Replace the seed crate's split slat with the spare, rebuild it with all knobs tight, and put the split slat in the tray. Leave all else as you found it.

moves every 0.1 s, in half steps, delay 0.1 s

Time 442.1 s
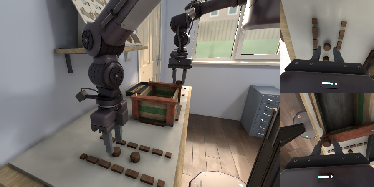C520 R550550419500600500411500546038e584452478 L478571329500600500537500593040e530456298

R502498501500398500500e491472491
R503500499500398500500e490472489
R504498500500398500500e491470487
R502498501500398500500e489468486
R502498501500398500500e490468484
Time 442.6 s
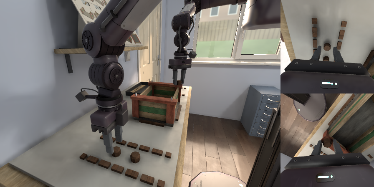C520 R550550419500600500413500451038e581444475 L478571329500600500537500593040e530456298

R504498502500398500500e491470485
R504498502498400499500e491468485
R504500502498418499500
R501500503499440502500
R502498501499466502500
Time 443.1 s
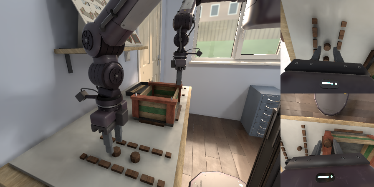C520 R550550419501600500486500401038e579435471 L478571329500600500537500593040e530456298

R504498502500488500500
hold
hold
R503498499500500500462
hold
hold
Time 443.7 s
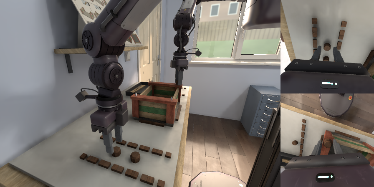C520 R550550419500600500501500400038e579434470 L478571329500600500537500593040e530456298

R504500502
hold
hold
hold
hold
R504500502500522500500
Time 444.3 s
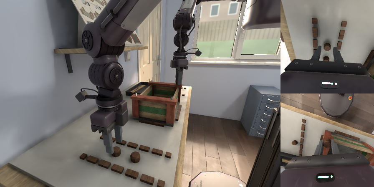C520 R550550419500600499501499400026e579434470 L478571329500600500537500593040e530456298

R504498502500548500500
R504500502500574500500
R504500502500592500500e505528513
R504500502500600500500e506530511
R504500502500604500500e508532512
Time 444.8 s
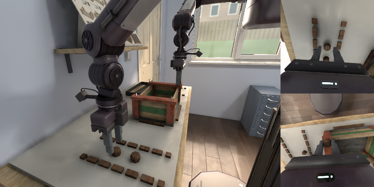C520 R550550419500600499451500413026e580439473 L478571329500600500537500593040e530456298

R504500502500604500500
R504500502500602500500
R502500501500602500500
R502500501500602500500e504528502
R502500501500604500500
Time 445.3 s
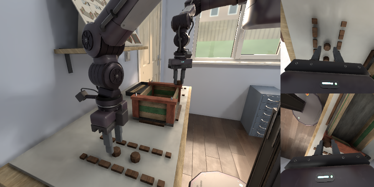C520 R550550419499600500400499492026e583448477 L478571329500600500537500593040e530456298

R502500501500602500500
R502498501500602500500
R502498501500602500500e498506495
R502498501500602500500e496496494
R501498503500600500500e495492496
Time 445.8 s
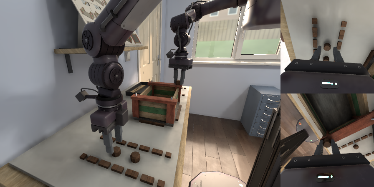C520 R551550419499600500438499578026e585454478 L478571329500600500537500593040e530456298

R501498503500582500500e495494496
R501498503500558500500e499502497
R501498503500530500500
R501498503500510500500
hold
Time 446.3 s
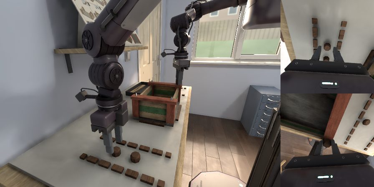C520 R551550419500600501498499600026e585454478 L478571329500600500537500593040e530456298

hold
hold
R501498503500498500515
R501498503500498500512
hold
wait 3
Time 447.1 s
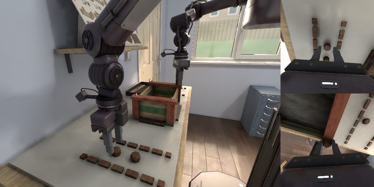C520 R550550419500600501499499600036e585454478 L478571329500600500537500593040e530456298

hold
hold
R503500499500488500500
R503500499500468500500
R503498499498442499500
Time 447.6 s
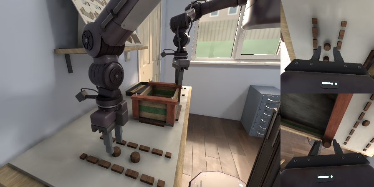C520 R550550419500600501492499600038e584454478 L478571329500600500537500593040e530456298

R504498500498416499500e492476494
R504500502499402502500e490468493
R504498502499398502500e490470489
R504498502500398500500e490472489
R504498502500398500500e489472486
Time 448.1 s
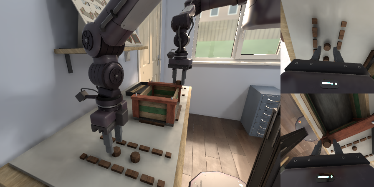C520 R550550419500600500420500560038e583447477 L478571329500600500537500593040e530456298

R504500502500398500500e489472486
R502498501500398500500e490470484
R502500501500398500500e490470484
R504498502499398502500e490468482
R504498500499398502500e491468481
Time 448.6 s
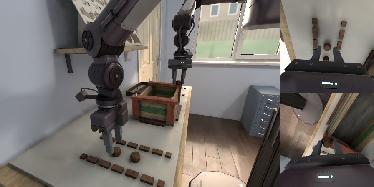C520 R550550419500600500405500467038e580439473 L478571329500600500537500593040e530456298

R504498500500398500500e491468476
R504498500500398500500e490468473
R502498501500398500500
R502498501500408500500
R504500502500430500500
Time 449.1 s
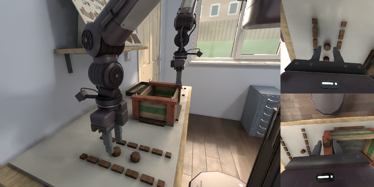C520 R550550419500600500474500404038e578429467 L478571329500600500537500593040e530456298

R502498501500456500500
hold
hold
R504500502499500502500
R504500502499500502462
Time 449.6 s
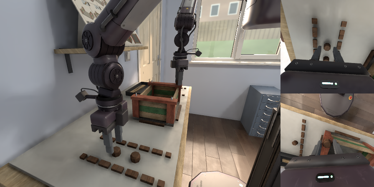C520 R550550419500600500501500400038e577427464 L478571329500600500537500593040e530456298

hold
hold
hold
hold
hold
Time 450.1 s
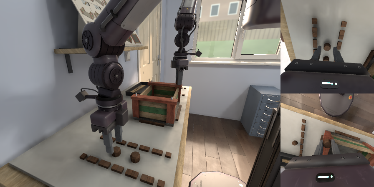C520 R550550419500600500501500400026e577427465 L478571329500600500537500593040e530456298

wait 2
R502498501500522500500
R502498501500548500500
R502498501500572500500e503522512
R502498501500592500500e503526517
R502498501500602500500e505532522
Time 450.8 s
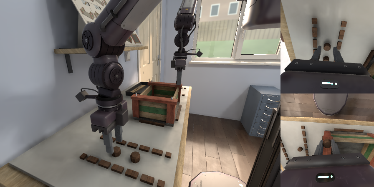C520 R550550419500600500468500405026e578430467 L478571329500600500537500593040e530456298

R504498502500602500500e506534520
R502498501500602500500e507534519
R502498501500602500500e507534519
R502498501500604500500e507534514
R502498501500604500500e508532512
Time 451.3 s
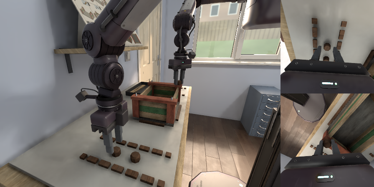C520 R550550419500600500404500473026e580439473 L478571329500600500537500593040e530456298

R502498501500602500500e508532510
R502496501500602500500e508530510
R502496501500602500500e508530510
R504498502499602502500e509530509
R502498501499602502500e508528506
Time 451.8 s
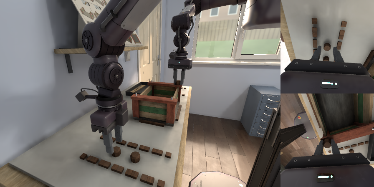C520 R550550419500600500424500565026e582448476 L478571329500600500537500593040e530456298

R501496503500600500500e506526505
R502496501500582500500e505522503
R502498501499558502500e504514502
R502498501499530502500e501506498
R502496501500510500500
